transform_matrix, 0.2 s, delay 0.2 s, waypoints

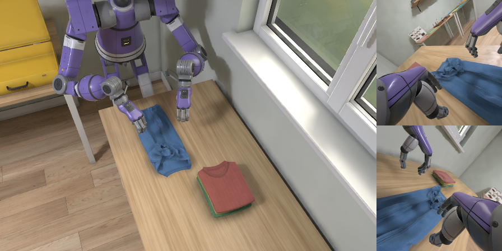R 488 -90 885, 9 4 -100, 89 44 10, 52, tips 15 13 125, 21 80 126, 4 81 125, -12 80 122. L 515 113 910, 0 -1 -100, -92 40 0, 46, tips 15 -17 124, 21 -77 125, 4 -78 125, -12 -78 122. Base. Camera 1406 -272 2013, -57 27 -77, 39 92 3
right matrix: -0.442 0.892 0.089 0.488 0.897 0.440 0.044 -0.090 0.000 0.099 -0.995 0.885; gripper: 0.052; thumb: 0.015 0.013 0.125; index: 0.021 0.080 0.126; middle: 0.004 0.081 0.125; ring: -0.012 0.080 0.122
left matrix: -0.399 -0.917 0.001 0.515 -0.917 0.399 -0.005 0.113 0.004 -0.003 -1.000 0.910; gripper: 0.046; thumb: 0.015 -0.017 0.124; index: 0.021 -0.077 0.125; middle: 0.004 -0.078 0.125; ring: -0.012 -0.078 0.122
base: 0.000 0.000 0.000

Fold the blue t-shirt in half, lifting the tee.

right matrix: -0.442 0.895 0.061 0.462 0.897 0.441 0.030 -0.089 0.000 0.068 -0.998 0.882; gripper: 0.047; thumb: 0.015 0.016 0.125; index: 0.021 0.077 0.125; middle: 0.004 0.079 0.125; ring: -0.012 0.079 0.122
left matrix: -0.382 -0.924 -0.011 0.480 -0.924 0.382 -0.005 0.101 0.009 0.008 -1.000 0.899; thumb: 0.015 -0.016 0.124
